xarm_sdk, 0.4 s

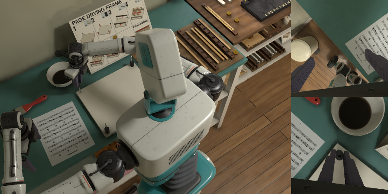R 596 55 109, 17 7 -98, 38 -92 0, 20. L 353 405 214, 0 0 -100, 77 -64 0, 128. Base. Camera -356 416 1438, 42 -35 -84, -66 -75 -2
right.set_servo_cartesian([596.1, 55.1, 109.0, 180.0, -10.3, 22.5])
right.set_gripper_position(130)
left.set_servo_cartesian([352.8, 405.5, 213.6, 179.9, 0.0, 50.4])
left.set_gripper_position(850)
base.move(0.0, 0.0, 0.0)

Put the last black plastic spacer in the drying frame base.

right.set_servo_cartesian([596.2, 54.9, 54.0, 180.0, -10.3, 22.5])
right.set_gripper_position(65)
left.set_servo_cartesian([353.0, 405.4, 213.5, 179.9, 0.0, 50.4])
